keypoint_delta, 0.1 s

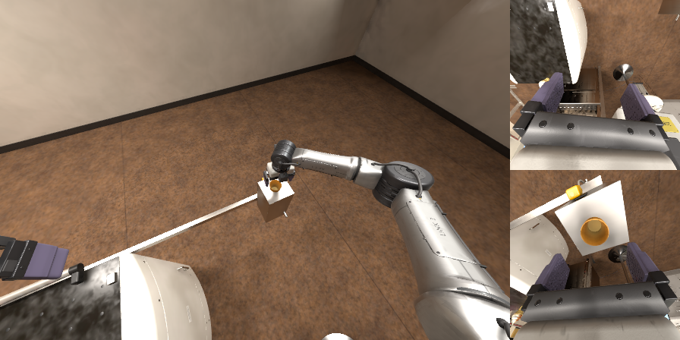R 98 633 362, 0 100 0, 97 0 25, 94. L -334 273 6, 0 100 0, 97 0 25, 94. Head -14 57. Camera 1834, 0 84 54, 100 0 0

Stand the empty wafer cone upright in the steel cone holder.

R502472490500500499500501499 L500500500500500500500500500 E500500
